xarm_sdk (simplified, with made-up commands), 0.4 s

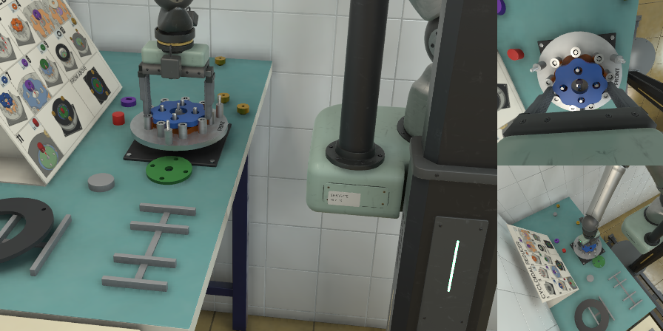R 114 470 73, 0 1 -100, -1 -100 -1, 103. Camera -1028 182 614, 86 12 -49, 14 -99 1
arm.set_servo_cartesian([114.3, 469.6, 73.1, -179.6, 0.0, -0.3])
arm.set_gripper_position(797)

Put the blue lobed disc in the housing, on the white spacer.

arm.set_servo_cartesian([114.8, 470.1, 71.1, -179.6, 0.0, -0.3])
arm.set_gripper_position(719)
